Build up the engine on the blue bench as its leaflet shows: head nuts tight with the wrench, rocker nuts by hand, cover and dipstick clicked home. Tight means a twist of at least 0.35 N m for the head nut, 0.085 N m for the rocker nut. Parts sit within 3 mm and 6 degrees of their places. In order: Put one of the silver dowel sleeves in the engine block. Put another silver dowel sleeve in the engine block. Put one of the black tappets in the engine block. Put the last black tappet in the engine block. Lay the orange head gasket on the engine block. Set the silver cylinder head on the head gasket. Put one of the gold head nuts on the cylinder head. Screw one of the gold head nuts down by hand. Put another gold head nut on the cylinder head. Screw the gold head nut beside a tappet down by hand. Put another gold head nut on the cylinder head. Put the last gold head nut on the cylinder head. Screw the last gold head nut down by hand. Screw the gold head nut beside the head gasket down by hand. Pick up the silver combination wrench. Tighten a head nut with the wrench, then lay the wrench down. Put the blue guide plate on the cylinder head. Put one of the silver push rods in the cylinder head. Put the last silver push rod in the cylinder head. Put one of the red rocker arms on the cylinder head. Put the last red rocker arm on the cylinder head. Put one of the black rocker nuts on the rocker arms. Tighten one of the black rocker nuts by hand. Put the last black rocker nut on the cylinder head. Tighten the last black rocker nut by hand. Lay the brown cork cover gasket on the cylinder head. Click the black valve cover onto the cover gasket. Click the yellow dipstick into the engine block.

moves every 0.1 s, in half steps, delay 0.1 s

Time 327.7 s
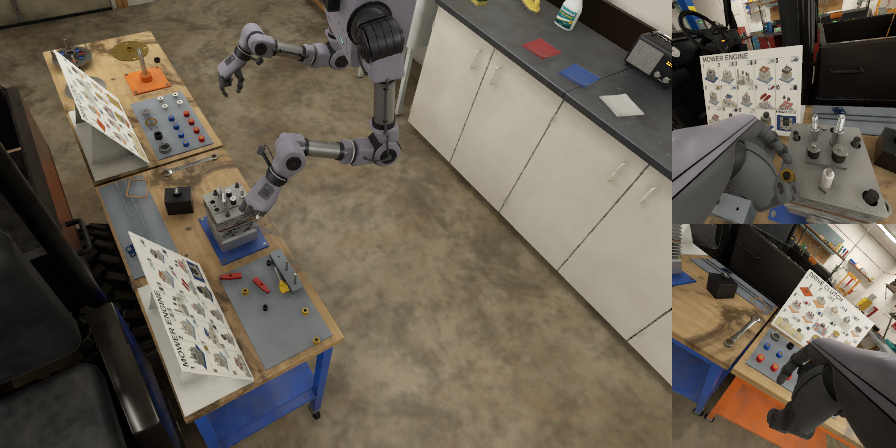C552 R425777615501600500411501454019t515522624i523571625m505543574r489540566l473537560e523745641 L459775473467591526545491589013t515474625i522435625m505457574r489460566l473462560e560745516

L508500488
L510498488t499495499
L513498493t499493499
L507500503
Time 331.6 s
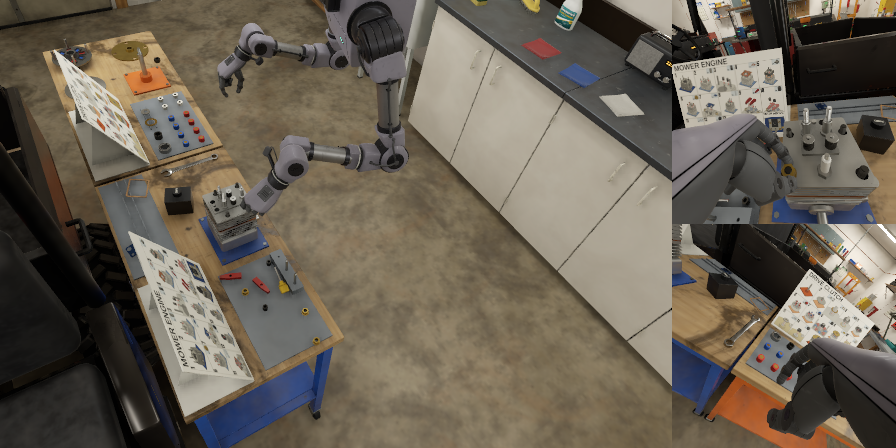C552 R425777615501600500411501454019t515522624i523571625m505543574r489540566l473537560e523745641 L460774474474591533564491576003t515467624i522440625m505456564r488459557l473461552e564743506

L500500498500514500500m500499499r500499499l500499499
hold
L500500500
hold
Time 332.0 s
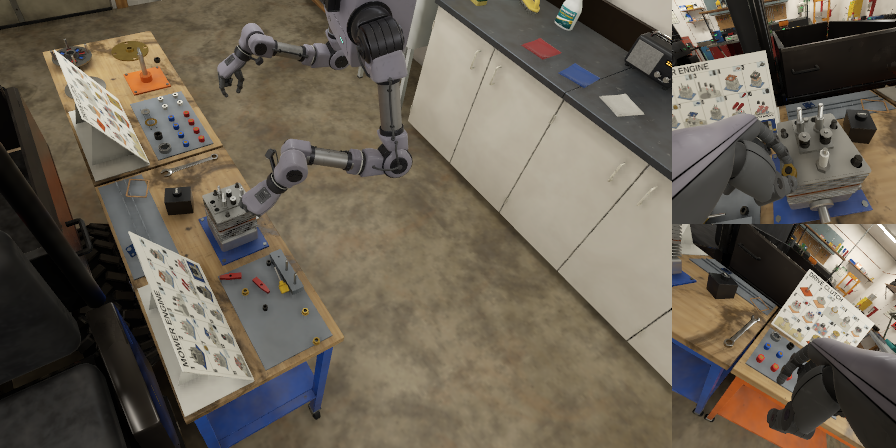C552 R425777615501600500411501454019t515522624i523571625m505543574r489540566l473537560e523745641 L460774474479591536573490568004t515467624i522440625m505455563r488458556l472460551e566741500

hold
L500500498500508500500
L498500498500518500500
L497500497500530500500
L497500497500538500500
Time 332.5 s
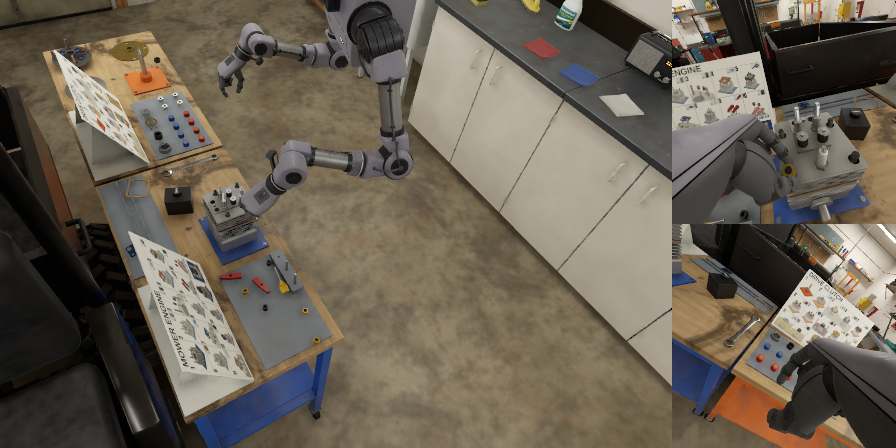C552 R425777615501600500411501454019t515522624i523571625m505543574r489540566l473537560e523745641 L460774474482591538578490562004t515467624i522440625m505455563r488457556l472460551e566740497

L497500497500542500500
L496500499500540500500
L498500498500534500500
L498500498502524500500t501492497i500507497
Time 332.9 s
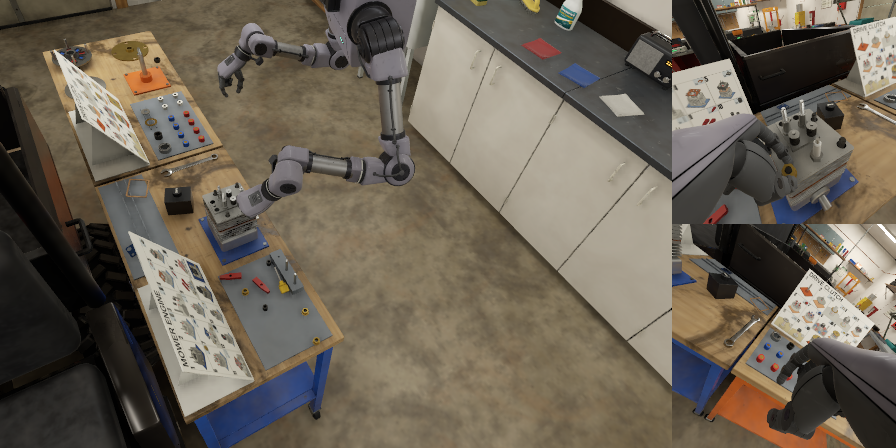C552 R425777615501600500411501454019t515522624i523571625m505543574r489540566l473537560e523745641 L460774474493591541592490538004t515467624i522440625m505455563r488457556l472460551e565736486

L498500498502514500500t500497499i500502499
Lt500501500i500499500
L500500500
Lt500501500i500499500
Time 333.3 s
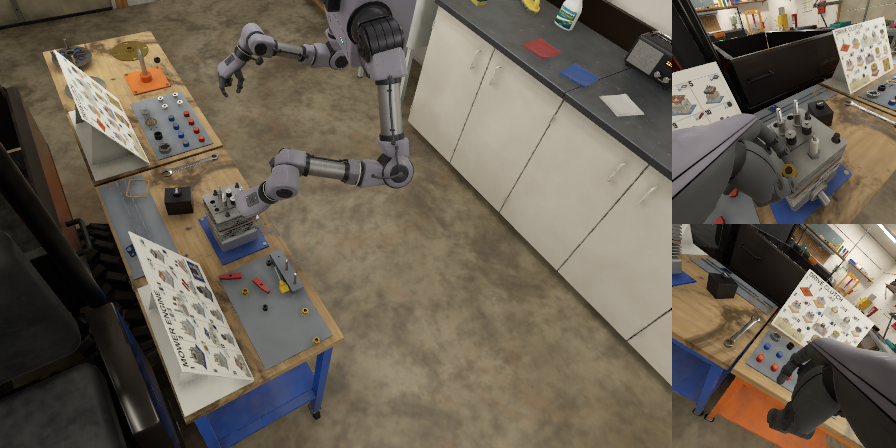C552 R425777615501600500411501454019t515522624i523571625m505543574r489540566l473537560e523745641 L460774474497591542595490529006t515468624i522439625m505455563r488457556l472460551e563734482

Li500499500
Lt500503500i500497500
hold
Lm500501502r500501502l500501502
Lm500501506r500501505l500501504
L500500500500498500500m500502507r500502508l500501504
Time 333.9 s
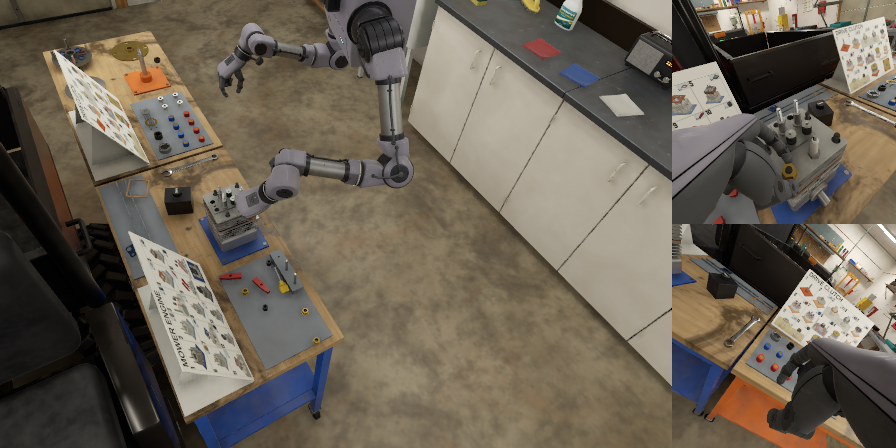C552 R425777615501600500411501454019t515522624i523571625m505543574r489540566l473537560e523745641 L460774474497591542595490529011t515471624i522436625m505455564r488458557l472461552e563734482

L502500500500484500500m500501507r500502506l500501505
L502500502500470500500m500500506r500501505l500501504
L505500503500462500500r500500503l500501504
L503500503500462500500
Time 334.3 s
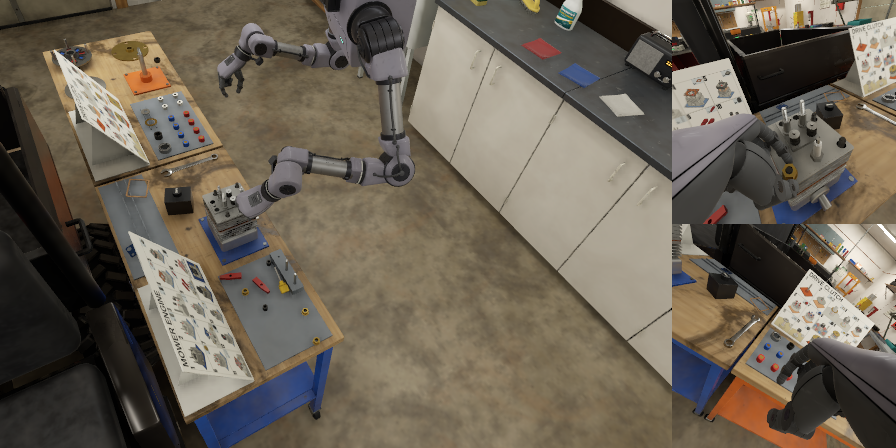C552 R425777615501600500411501454019t515522624i523571625m505543574r489540566l473537560e523745641 L460774474491591542590490542010t515471624i522436625m505457573r489460564l473462558e565735485

L502500502498460500500
L503500503498460500500
L503500503500460500500
L503502503500462500500
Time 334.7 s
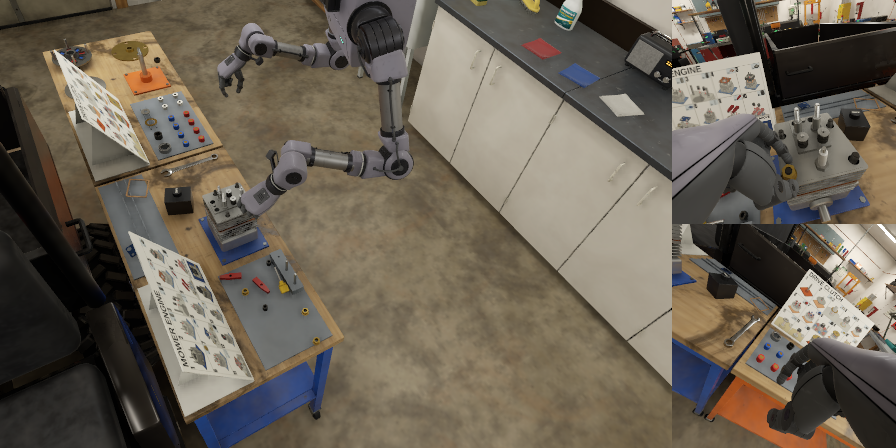C552 R425777615501600500411501454019t515522624i523571625m505543574r489540566l473537560e523745641 L460774474479591537574490566010t515471624i522436625m505456574r489460566l473463560e566740497

L502502502500462500500
L503502503500462500500
L503500503500462498500
L501500504500460498500
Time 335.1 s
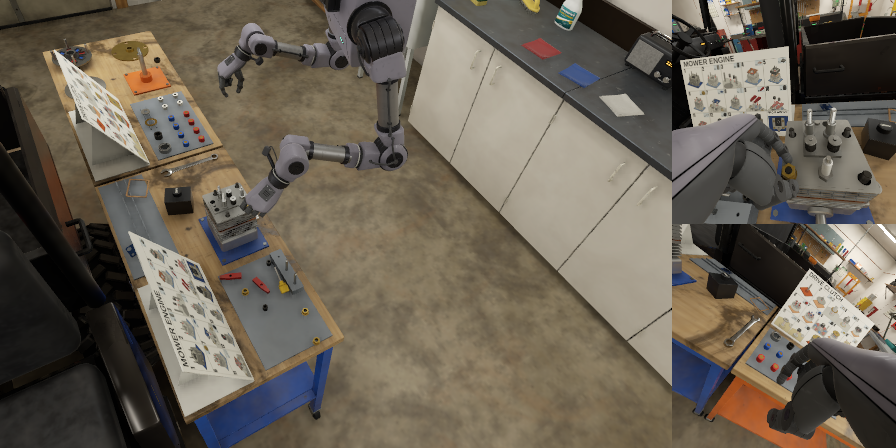C552 R425777615501600500411501454019t515522624i523571625m505543574r489540566l473537560e523745641 L460774474470590530554490584010t515471624i522436625m505456574r489460566l473463560e563744510

L501500504498460500500
L501500504498462500500
L501500504500470500500
L498500502500480500500
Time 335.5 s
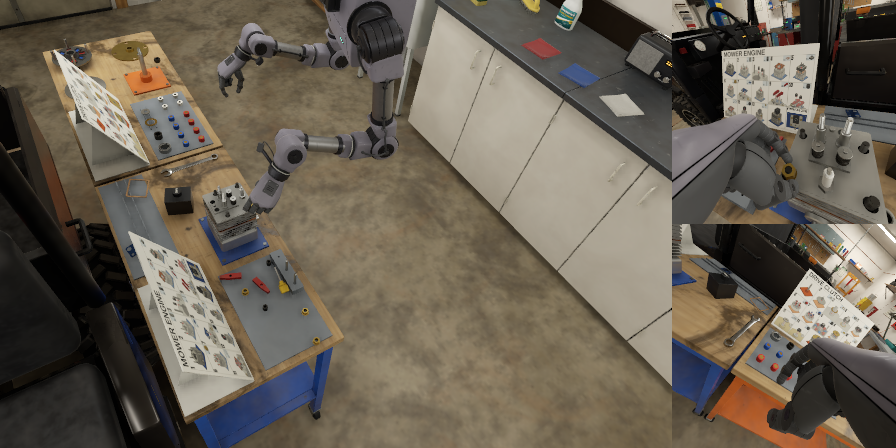C552 R425777615501600500411501454019t515522624i523571625m505543574r489540566l473537560e523745641 L460774475463591521529490595010t515471624i522436625m505456574r489460566l473463560e558746524

L500500502500490500500
hold
hold
Lt500498500i500501500
Lt500495500i500504500
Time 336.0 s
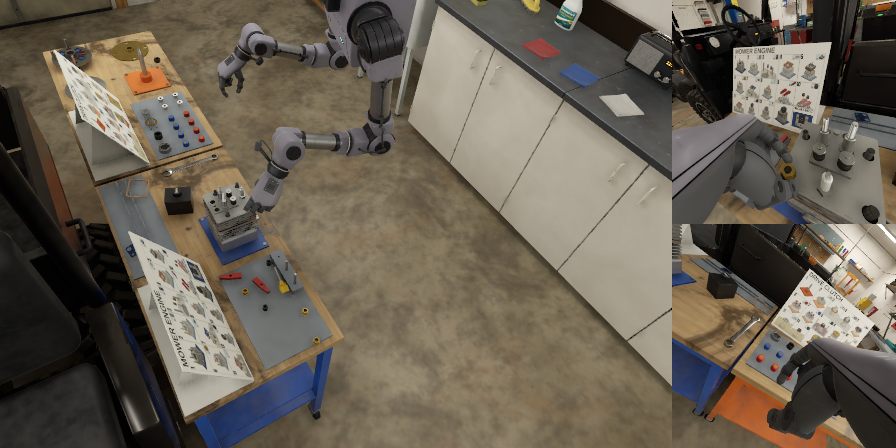C552 R425777615501600500411501454019t515522624i523571625m505543574r489540566l473537560e523745641 L460774475461590518522490597010t515471624i522436625m505456574r489460566l473463560e555746528

Lt500495500
Lt500495500i500505500
Lt500498499i500502499
Lt500494498i499506498m500500499r500500499l500500499
Lt501490496i499510496m500500497r500500497l500500497
Li499511496
